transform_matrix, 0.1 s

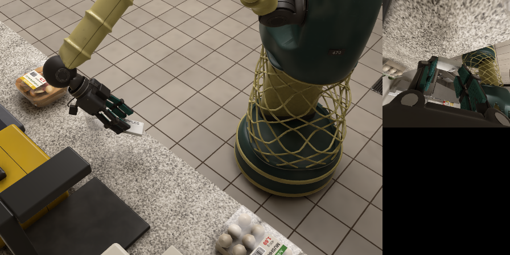R 552 -762 923, 6 63 -77, -100 9 0, 49. Camera 1379 -599 1821, -66 3 -75, 4 100 1
matrix: -0.073 -0.996 0.057 0.552 -0.770 0.092 0.631 -0.762 -0.633 0.002 -0.774 0.923; gripper: 0.049

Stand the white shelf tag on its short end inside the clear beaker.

matrix: -0.094 -0.994 0.057 0.543 -0.846 0.110 0.522 -0.771 -0.525 0.001 -0.851 0.947; gripper: 0.020
